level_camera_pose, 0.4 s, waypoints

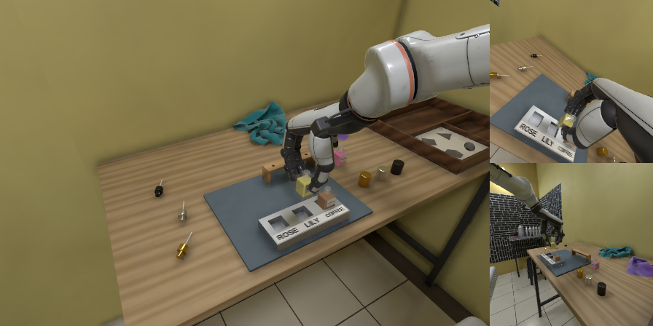R 118 383 481, 0 100 0, -47 0 88, 30, tips 21 40 176, 34 90 178, 9 91 178, -14 60 80, -31 60 72. Camera 513, -2 58 82, 100 3 0
R530596370500600500453500588030t500500500i500500500m500500500r500500500l500500500

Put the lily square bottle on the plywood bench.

R533590375500600500453500588014t501510498i499494499m500495498l501500500
